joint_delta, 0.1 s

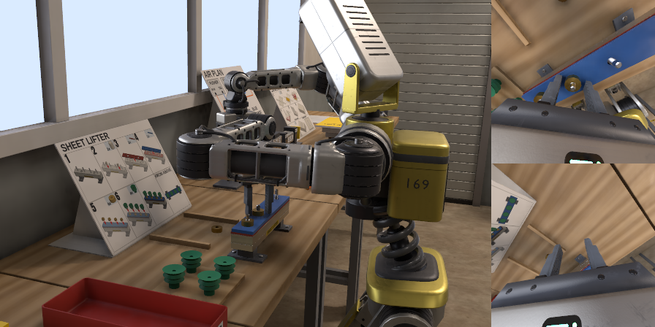R joints 132 56 -125 101 -68 87 78, 431 -299 182, 0 -1 -100, -65 -76 1, 43. L joints 91 8 -87 112 93 -93 -126, 296 -41 100, 0 0 -100, -77 -64 0, 43. Torso joints 383. Base. Camera -4 1193 526, 25 -94 -24, -96 -27 2

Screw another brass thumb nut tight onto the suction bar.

R500500500500500501500500 L501500501500501500785500 B500500500
